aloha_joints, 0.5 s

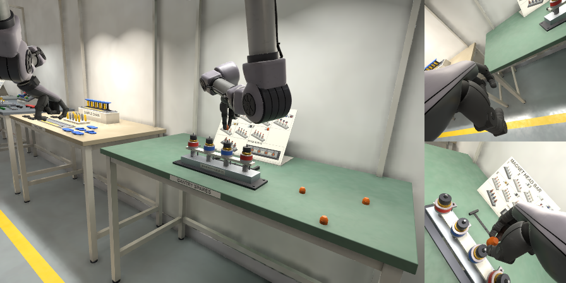R joints -7 12 110 -12 -75 41, 429 -385 1071, 0 0 -100, 80 -60 0, 15, tips 15 31 124, 22 61 125, 5 62 125, -12 42 58, -28 40 53. L joints 32 6 67 32 -73 -47, 627 249 1066, 0 0 -100, -74 68 0, 26, tips 16 -18 109, 23 -75 110, 5 -43 74, -11 -40 66, -27 -38 59. Torso joints 717. Base. Camera -463 45 1235, 90 -38 -23, -38 -93 5
[0.562, 0.106, 1.176, 0.553, -1.277, -0.816, 0.27, 0.016, -0.018, 0.109, 0.023, -0.075, 0.110, 0.005, -0.043, 0.074, -0.011, -0.040, 0.066, -0.027, -0.038, 0.059, -0.117, 0.205, 1.922, -0.211, -1.307, 0.721, 0.16, 0.015, 0.031, 0.124, 0.022, 0.061, 0.125, 0.005, 0.062, 0.125, -0.012, 0.042, 0.058, -0.028, 0.040, 0.053, 0.717, 0.000, 0.000, 0.000]

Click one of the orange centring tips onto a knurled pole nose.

[0.561, 0.106, 1.176, 0.554, -1.278, -0.816, 0.27, 0.016, -0.018, 0.109, 0.024, -0.075, 0.110, 0.005, -0.043, 0.073, -0.012, -0.040, 0.065, -0.027, -0.038, 0.059, 0.251, -0.027, 1.492, -0.370, -1.192, 0.582, 0.00, 0.016, 0.040, 0.122, 0.022, 0.057, 0.124, 0.005, 0.056, 0.123, -0.012, 0.043, 0.056, -0.028, 0.041, 0.051, 0.717, 0.000, 0.000, 0.000]
